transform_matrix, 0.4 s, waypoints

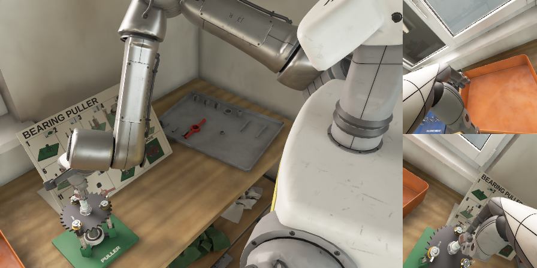R 593 13 213, 2 -2 -100, 90 -43 3, 9, tips 16 33 134, 17 67 135, 7 48 68, -11 46 60. L 596 376 341, 0 0 -100, -99 -11 0, 104, tips 9 10 133, 25 -112 135, 6 -113 135, -11 -113 131. Base. Camera 88 408 854, 33 -70 -63, -91 -42 0
right matrix: 0.435 0.900 0.020 0.593 0.901 -0.434 -0.018 0.013 -0.007 0.026 -1.000 0.213; gripper: 0.009; thumb: 0.016 0.033 0.134; index: 0.017 0.067 0.135; middle: 0.007 0.048 0.068; ring: -0.011 0.046 0.060
left matrix: 0.110 -0.994 -0.005 0.596 -0.994 -0.110 0.003 0.376 -0.004 0.004 -1.000 0.341; gripper: 0.104; thumb: 0.009 0.010 0.133; index: 0.025 -0.112 0.135; middle: 0.006 -0.113 0.135; ring: -0.011 -0.113 0.131
base: 0.000 0.000 0.000

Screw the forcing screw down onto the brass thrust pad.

right matrix: 0.901 0.434 -0.004 0.592 0.433 -0.900 -0.039 0.013 -0.021 0.033 -0.999 0.214; gripper: 0.000; thumb: 0.018 0.051 0.128; index: 0.020 0.051 0.129; ring: -0.011 0.045 0.061
left matrix: 0.109 -0.994 -0.005 0.596 -0.994 -0.109 0.004 0.376 -0.004 0.004 -1.000 0.341
